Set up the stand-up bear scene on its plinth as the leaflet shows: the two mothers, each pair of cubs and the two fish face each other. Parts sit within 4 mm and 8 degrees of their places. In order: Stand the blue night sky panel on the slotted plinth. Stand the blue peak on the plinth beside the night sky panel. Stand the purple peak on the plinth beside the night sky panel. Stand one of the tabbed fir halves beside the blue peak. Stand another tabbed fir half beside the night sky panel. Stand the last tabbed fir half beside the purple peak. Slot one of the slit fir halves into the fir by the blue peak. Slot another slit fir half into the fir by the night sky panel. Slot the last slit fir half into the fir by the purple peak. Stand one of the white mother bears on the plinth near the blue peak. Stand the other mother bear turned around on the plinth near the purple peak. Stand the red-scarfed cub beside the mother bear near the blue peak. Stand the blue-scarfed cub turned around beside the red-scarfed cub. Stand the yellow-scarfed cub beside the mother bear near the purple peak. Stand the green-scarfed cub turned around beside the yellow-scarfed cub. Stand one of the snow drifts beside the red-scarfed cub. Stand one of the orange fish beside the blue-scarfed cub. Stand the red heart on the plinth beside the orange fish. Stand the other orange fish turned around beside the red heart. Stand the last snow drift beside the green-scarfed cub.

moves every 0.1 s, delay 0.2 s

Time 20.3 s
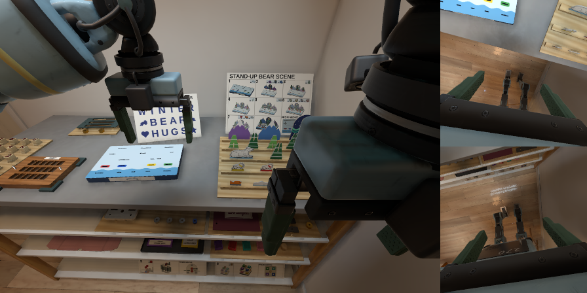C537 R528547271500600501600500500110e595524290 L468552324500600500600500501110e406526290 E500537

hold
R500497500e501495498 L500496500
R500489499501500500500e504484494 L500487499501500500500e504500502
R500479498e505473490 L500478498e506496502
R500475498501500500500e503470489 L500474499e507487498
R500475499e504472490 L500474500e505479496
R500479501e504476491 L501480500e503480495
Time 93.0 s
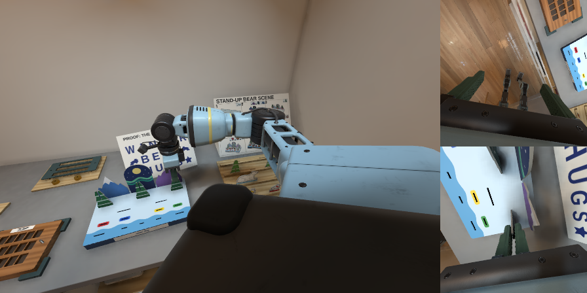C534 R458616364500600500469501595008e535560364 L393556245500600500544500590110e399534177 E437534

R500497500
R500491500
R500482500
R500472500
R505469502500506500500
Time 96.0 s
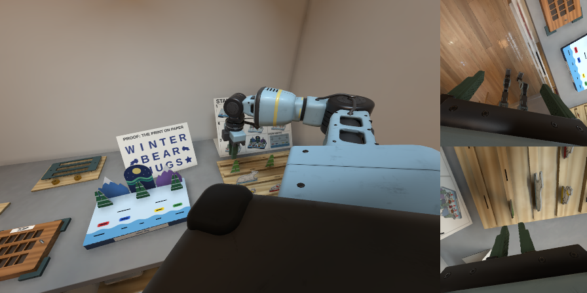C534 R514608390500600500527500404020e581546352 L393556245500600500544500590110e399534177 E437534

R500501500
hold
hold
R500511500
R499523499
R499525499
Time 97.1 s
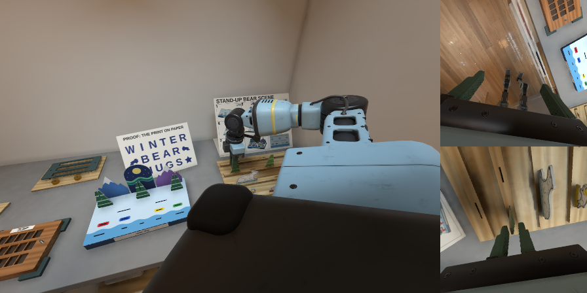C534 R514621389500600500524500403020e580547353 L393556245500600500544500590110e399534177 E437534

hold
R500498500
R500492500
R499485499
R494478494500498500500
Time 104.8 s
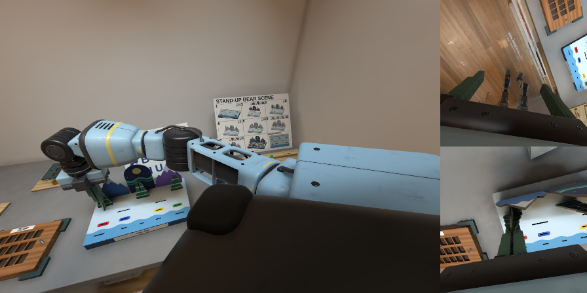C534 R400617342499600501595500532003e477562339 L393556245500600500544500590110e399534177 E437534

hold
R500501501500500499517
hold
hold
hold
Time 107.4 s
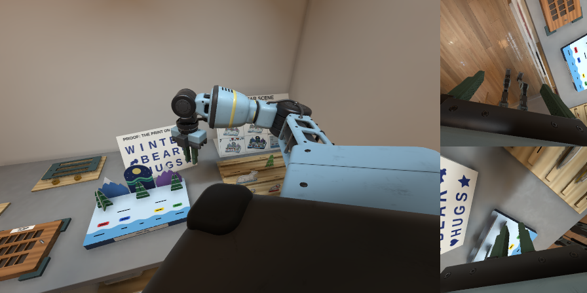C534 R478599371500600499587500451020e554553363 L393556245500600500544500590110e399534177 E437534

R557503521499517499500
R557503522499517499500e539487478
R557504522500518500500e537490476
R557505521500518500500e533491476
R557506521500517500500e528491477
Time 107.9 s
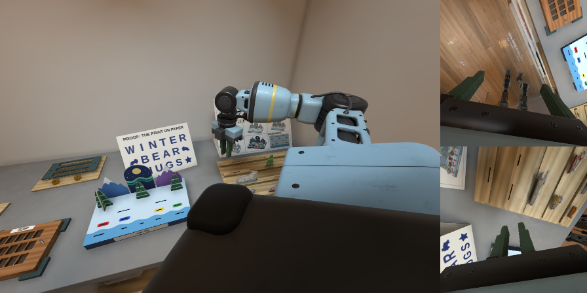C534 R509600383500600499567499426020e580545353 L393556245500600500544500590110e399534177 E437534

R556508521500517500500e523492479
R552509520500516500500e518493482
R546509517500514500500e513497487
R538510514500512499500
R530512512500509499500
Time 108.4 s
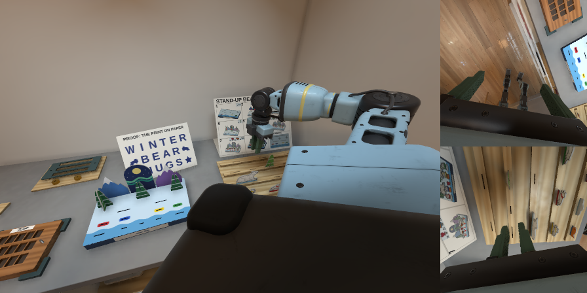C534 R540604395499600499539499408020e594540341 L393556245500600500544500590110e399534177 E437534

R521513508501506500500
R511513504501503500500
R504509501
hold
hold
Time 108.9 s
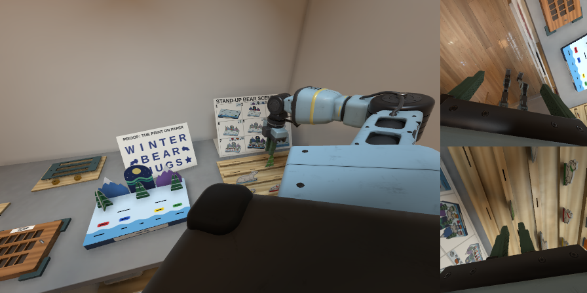C534 R554610400499600499525500403020e597540338 L393556245500600500544500590110e399534177 E437534

R500511500500501499500
R500522500
R500524500
R501519500
R500512500
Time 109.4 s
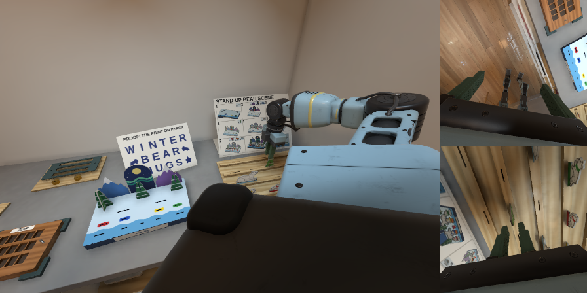C534 R555616400500600499524499403020e596541339 L393556246500600500544500590110e399534177 E437534

R500505500501500500481
R500502500
hold
hold
R500499500
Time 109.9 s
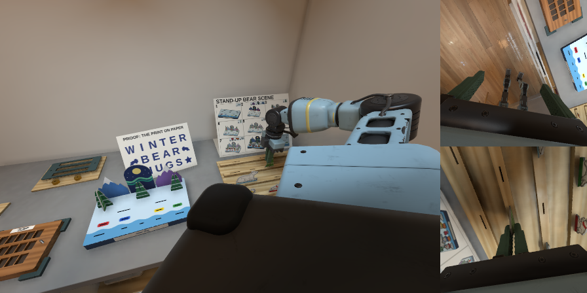C534 R555622400500600500524500403003e596542340 L393556246500600500544500590110e399534177 E437534

R500493500
R499485500
R494478498500498500500
R486475494500494500500e502500498
R473475489500489500500
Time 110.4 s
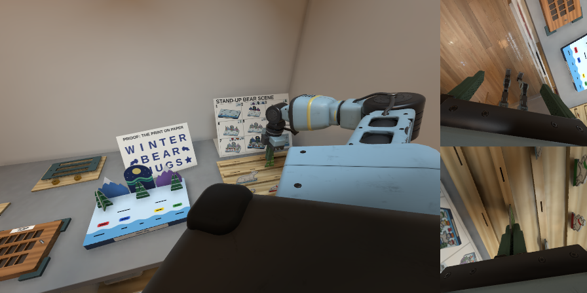C534 R555619400500600500524500403003e596541339 L393556245500600500544500590110e399534177 E437534

R461477485500486500500
R452481482499483500500
R447483480499480500500
R446484479500479500500
R446485479500479500500
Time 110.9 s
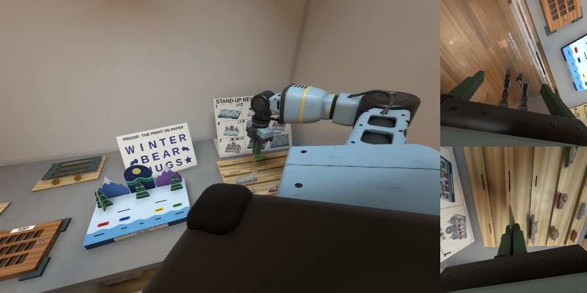C534 R535605392500600500548500412003e594541341 L393556246500600500544500590110e399534177 E437534

R446487479500480500500
R446488479500480500500
R445489479500479500500
R445489479500479500500
R445490479500479500500
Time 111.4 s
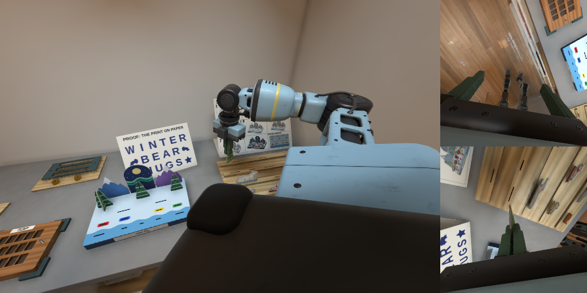C534 R508598382501600500575500434003e579545353 L393556246500600500544500590110e399534177 E437534

R445491479500479500500
R444492479500479501500e448510514
R444492479500479501500e444506511
R444493479500480500500e443505507
R445495478500479500500
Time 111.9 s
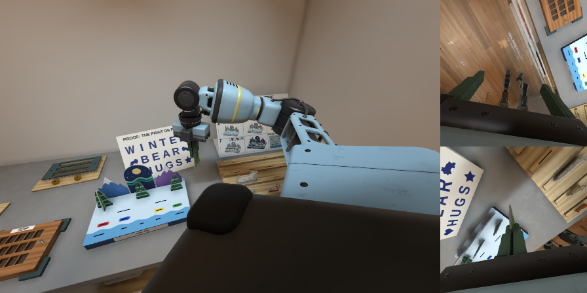C534 R474593369500600500596500473003e553553363 L393556246500600500544500590110e399535177 E437534

R445494479500479501500
R447499480500480500500
R451501482501482500500
R457502484501484501500
R465505487500487501500
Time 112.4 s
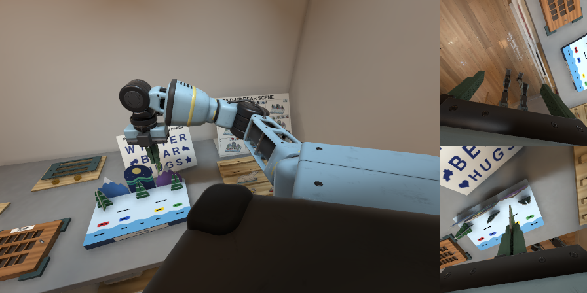C534 R447590358501600500600499508003e521555363 L393556245500600500544500590110e399534177 E437534

R473509490500490501500
R484512494500494501500
R494513497
R499508499500499500500
hold
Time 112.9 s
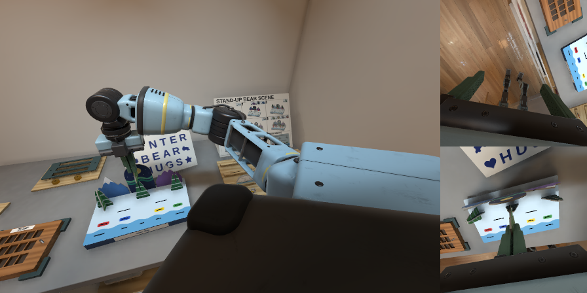C534 R430594351500600500595500530003e505556358 L393556245500600500544500590110e400534177 E437534

R500500500
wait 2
R500502500
R500505501
R500506501
R500506500e502499500
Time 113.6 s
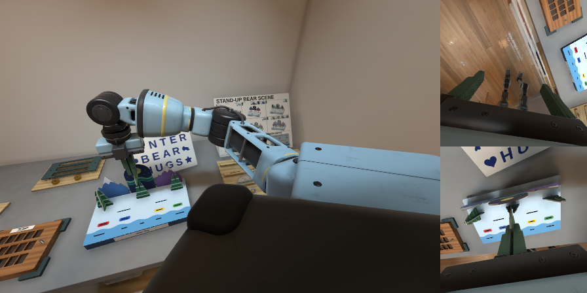C534 R430596351500600500595500531003e505557358 L393556245500600500544500590110e399534177 E437534

R499505500
R500505500
R500507500
R500505500500500501500
R500505500
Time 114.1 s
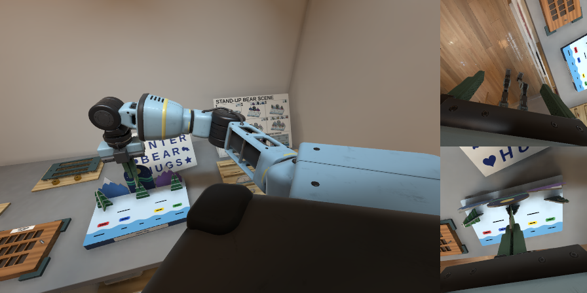C534 R429599351500600500595500531003e505558358 L393556246500600500544500590110e399535177 E437534

R500506500
R500506500
R500506500
R500505500
R500505500
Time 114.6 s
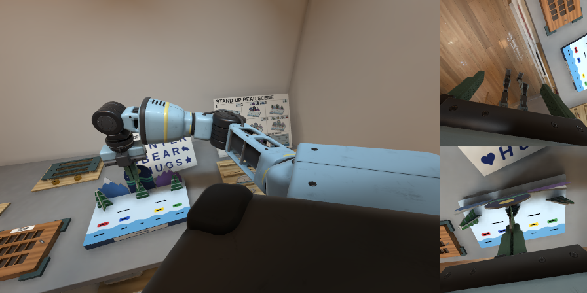C534 R429603351500600500595500531003e505560358 L393556246500600500544500590110e399534177 E437534

R500506500
R500506500
R500506500
R500505500
R500505500
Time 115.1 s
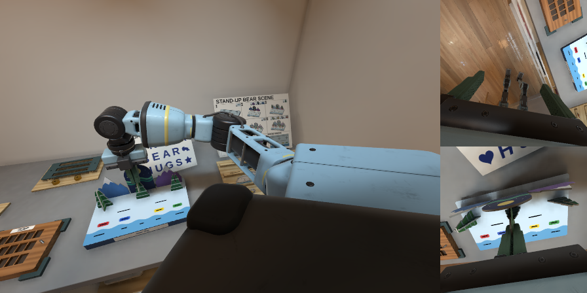C534 R429606351500600500595500531003e506561358 L393556246500600500544500590110e399534177 E437534

R500506500
R500506500
R500505500
R500505500
R500506500
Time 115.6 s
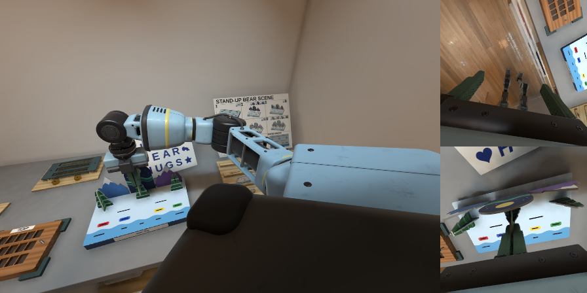C534 R429609351500600500595500531003e506563358 L393556246500600500544500590110e399534177 E437534

R500506500
R500506500
R500506500
R500505500
R499505500
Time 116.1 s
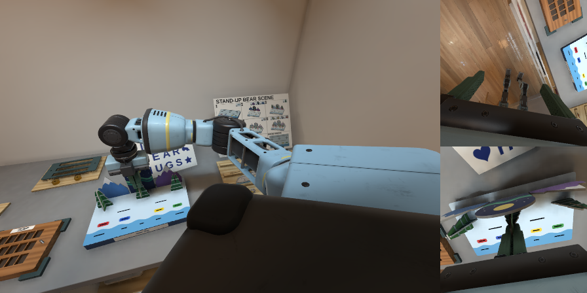C534 R429612351500600500595500531003e506564358 L393556246500600500544500590110e399534177 E437534

R500506500
R500507500
R500506500
R500505500
R500505500
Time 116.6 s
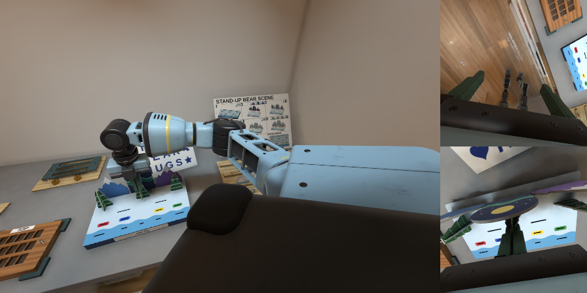C534 R429615351500600500595500531003e506565358 L393556246500600500544500590110e399534177 E437534

R500506500
R500506500
R500505500
hold
hold
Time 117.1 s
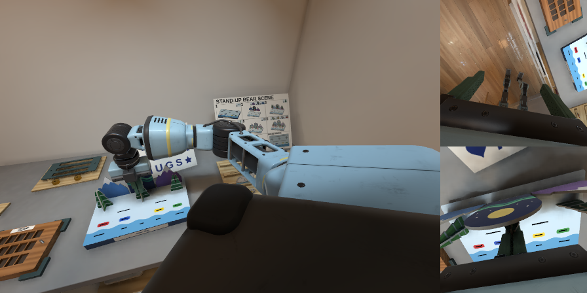C534 R429618351500600500595500531003e506567358 L393556246500600500544500590110e399534177 E437534

R500500500
hold
hold
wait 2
R500500500500500500517
hold
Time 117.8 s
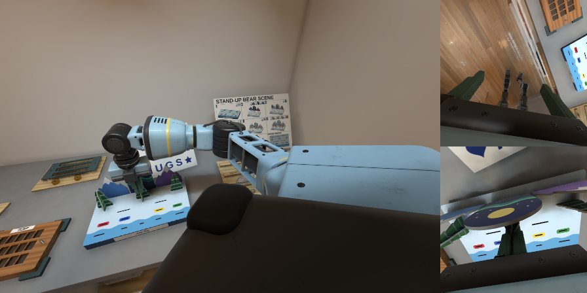C534 R429618351500600500595500531003e506567358 L393556246500600500544500590110e399534177 E437534

hold
hold
R500497500
R500491500
R500481500
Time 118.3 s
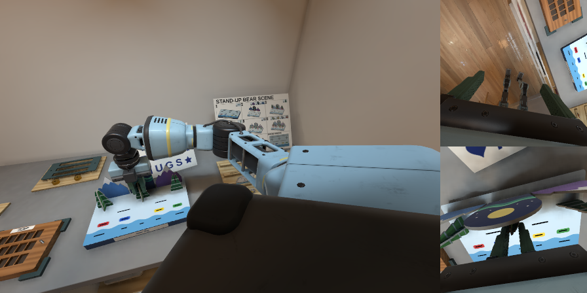C534 R429618351500600500595500531020e506567358 L393556246500600500544500590110e399534177 E437534

R500471500
R506466502500502500500
R518466506500505499500
R531473511500509499500
R542483515499512500500
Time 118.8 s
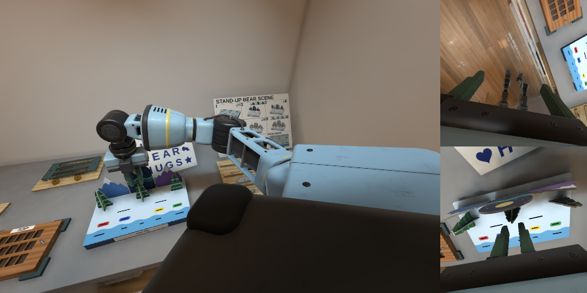C534 R430607352499600500595501530020e507562359 L393556246500600500544500590110e399534177 E437534

R549491517499514500500
R551495518500514500500e551493508
R550496517500514500500e551490505
R550497517499514499500
R550499517499514499500
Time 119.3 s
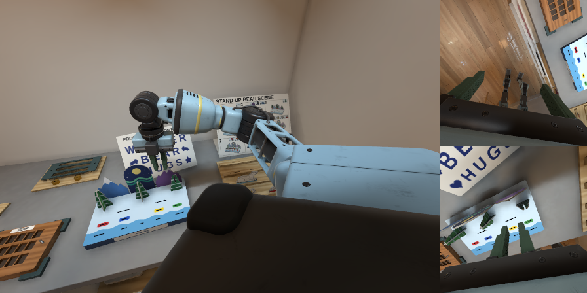C534 R453598360499600500600501508020e529558364 L393556246500600500544500590110e399534177 E437534

R550498518500514500500
R550500518500514500500
R550500517500515500500
R550500517499515499500
R550500517499514499500
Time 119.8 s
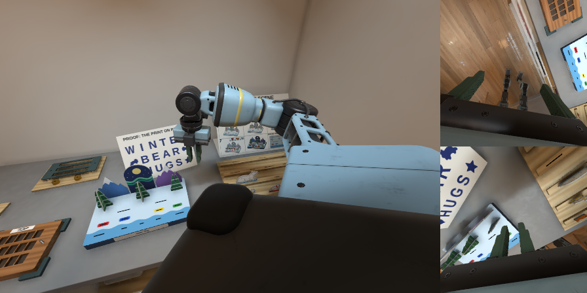C534 R480596370499600500598501481020e557553362 L393556246500600500544500590110e399534177 E437534

R550501518500514500500
R550501518500514500500
R551502518500514500500e534489477
R550503517500514500500
R549503518500514500500
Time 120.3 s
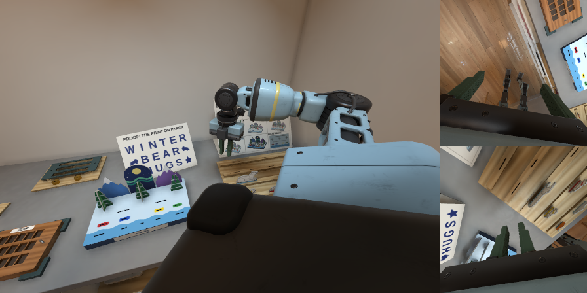C534 R508597379500600500589500455020e581544352 L393556246500600500544500590110e399534177 E437534

R550503518500515499500
R550503517500515500500
R550503518500514500500
R550504518500514500500e515497483
R549505517500514500500e512500486
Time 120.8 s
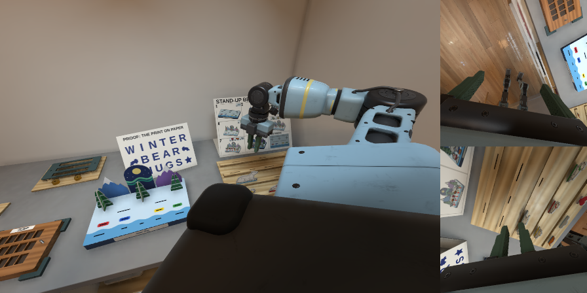C534 R536598389499600500573500432020e595538339 L393556246500600500544500590110e399534177 E437534

R549505517500514500500e510500488
R550506518500514499500e507500491
R550507518500514499500
R549508518500514500500
R547508517501513500500
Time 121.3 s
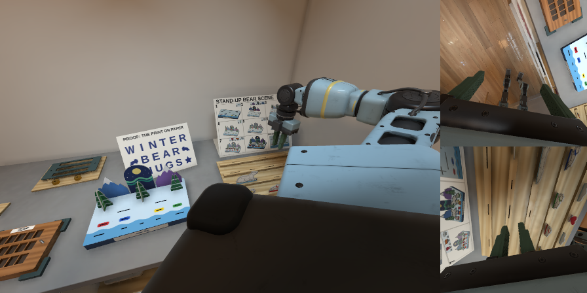C534 R561600398499600500555500417020e602538332 L393556246500600500544500590110e399534177 E437534

R546510516501513499500
R540511514500512499500
R531512511500509500500
R521513508501506500500
R512513505
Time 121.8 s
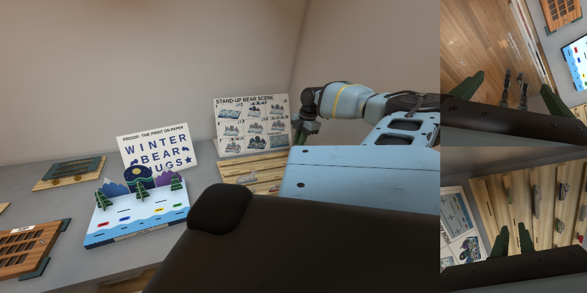C534 R589606408500600500530500405020e601539333 L393556246500600500544500590110e399534177 E437534

R505510502500501499500
hold
hold
hold
R501511500
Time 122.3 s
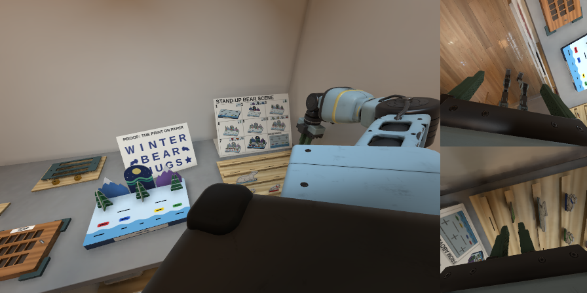C534 R595611410500600500524500403020e600542334 L393556246500600500544500590110e399534177 E437534

R501522499
R500524499
R499520500
R499512500
R500505500500501500481
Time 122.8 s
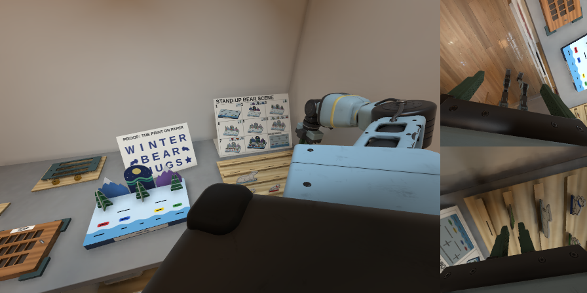C534 R596618410500600500524500403020e600544335 L393556246500600500544500590110e399534177 E437534

hold
hold
R500500500
R500499500
R500492500
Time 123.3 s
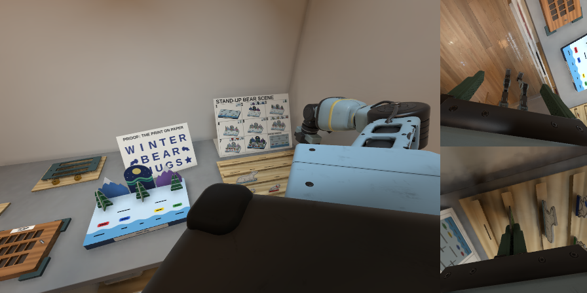C534 R596622410500600500524500403003e599545336 L393556246500600500544500590110e399534177 E437534

R499484499500499500500
R492478497500497500500
R482474493500494500500e506493492
R468475489500489500500
R455478484500484500500
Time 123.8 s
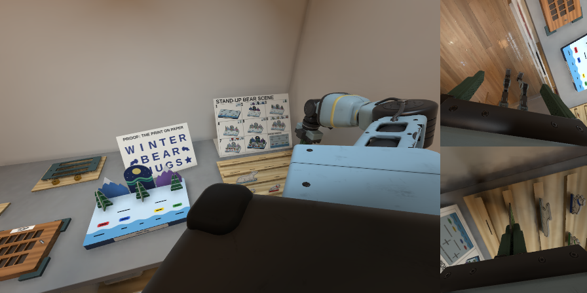C534 R595617410500600500525500403003e600542334 L393556246500600500544500590110e399534177 E437534

R448481481500482500500
R444483480499481501500
R442485479499480501500
R441486479500480500500e494501508
R441487479500480500500
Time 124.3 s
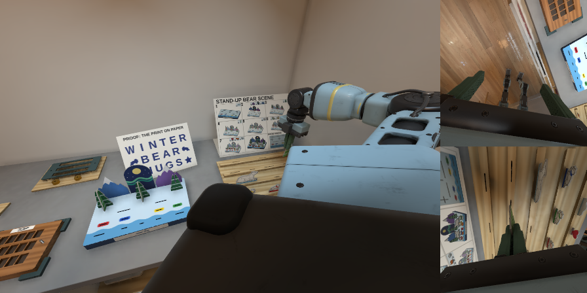C534 R570604401500600501552500415003e602538331 L393556246500600500544500590110e399534177 E437534

R441488479499479501500
R442489480499479500500
R441490480500480500500
R441491479500480500500
R441491479499480500500
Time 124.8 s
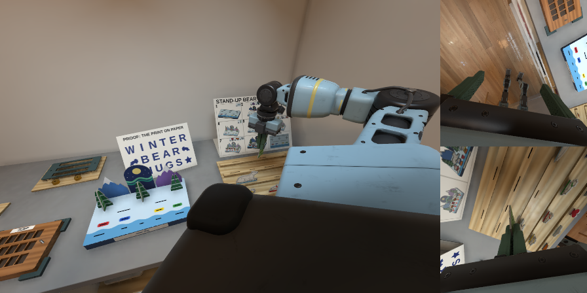C534 R538597389500600500581500441003e596538339 L393556246500600500544500590110e399534177 E437534

R441492479499479500500
R441493479500479500500
R441494479500480501500
R441495479500480501500
R441496479500479500500
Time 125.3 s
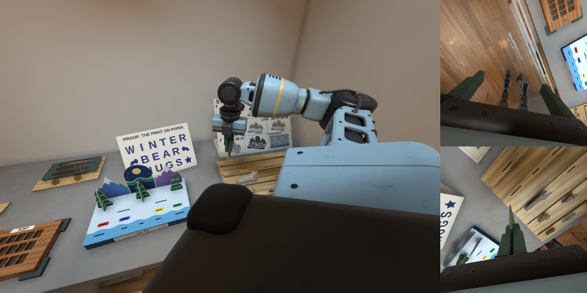C534 R505592377500600500597500477003e578545354 L393556246500600500544500590110e399534177 E437534

R442497480500480500500e443515517
R447500482500482500500
R453501484501484501500
R461506486500486501500
R470509489500489500500
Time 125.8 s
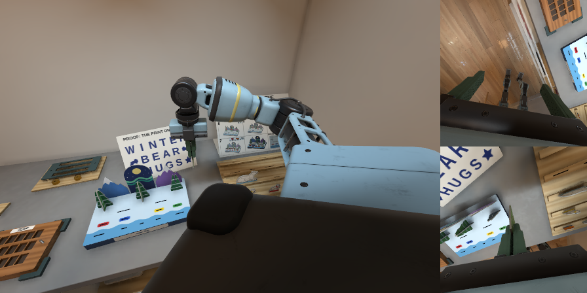C534 R473590366500600500599500514003e548554364 L393556246500600500544500590110e399534177 E437534

R482512493500494500500
R492513497
R498508499500499501500
hold
hold
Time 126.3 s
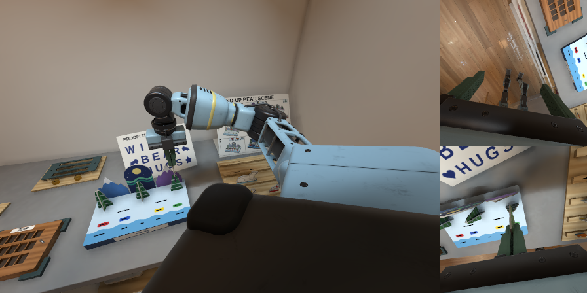C534 R459595361500600500595500530003e535558365 L393556246500600500544500590110e399534177 E437534

hold
R499500501
R499502502
R499504502501500499500
R500505501
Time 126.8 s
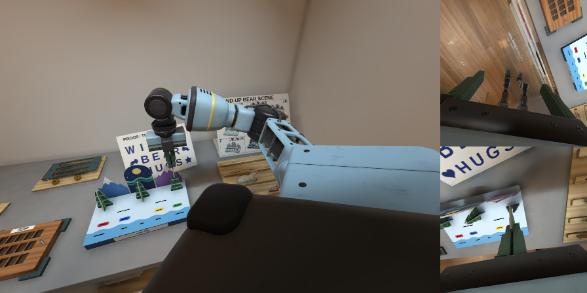C534 R459596361500600500595500531003e535558365 L393556246500600500544500590110e399534177 E437534

R500505500
R500506500
R500506500
R500506500
R500506500
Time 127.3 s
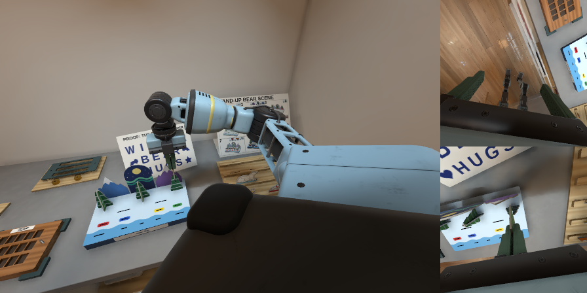C534 R459599361500600500595499531003e534559364 L393556246500600500544500590110e399534177 E437534

R500506500
R500505500
R500505500
R500505500
R500506500
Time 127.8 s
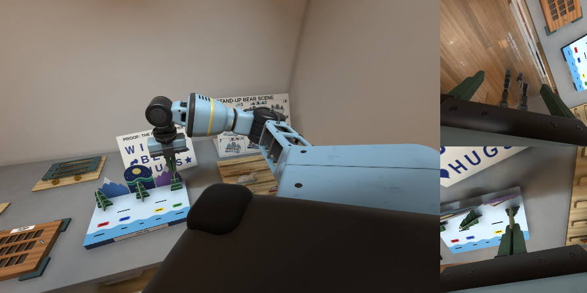C534 R459602361501600500595499531003e535560364 L393556246500600500544500590110e399534177 E437534

R500506500
R500506500
R500505500
R500506500
R500506500
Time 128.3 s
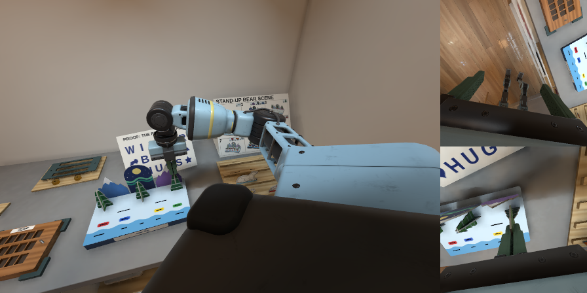C534 R459605361501600500595499531003e535561364 L393556246500600500544500590110e399534177 E437534

R500506501
R500506501
R500506500
R500507500
R500506500
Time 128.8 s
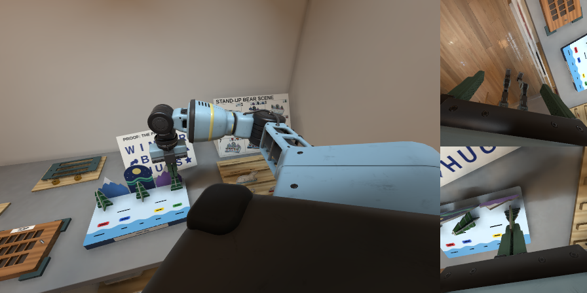C534 R459608362501600500595499531003e535562364 L393556246500600500544500590110e399534177 E437534

R500506501
R500505500
R500505500
R500506500
R500506500
